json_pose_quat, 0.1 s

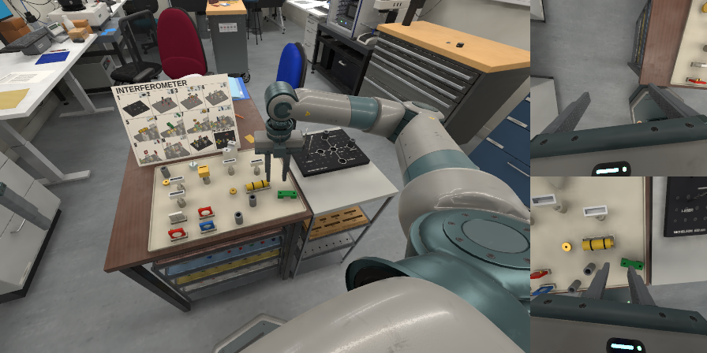R 491 -297 844, 0 0 -100, -47 -88 0, 40. L 562 330 937, 0 0 -100, -1 -100 0, 128. Camera 123 -40 1338, 58 -34 -74, -50 -86 0
{"right": {"position": [0.491, -0.297, 0.844], "rotation": [0.002, 0.970, -0.241, 0.001], "gripper": 0.040}, "left": {"position": [0.562, 0.330, 0.937], "rotation": [0.001, -1.000, 0.003, 0.000], "gripper": 0.128}}

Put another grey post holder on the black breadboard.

{"right": {"position": [0.494, -0.240, 0.843], "rotation": [0.000, 0.975, -0.224, 0.001]}}
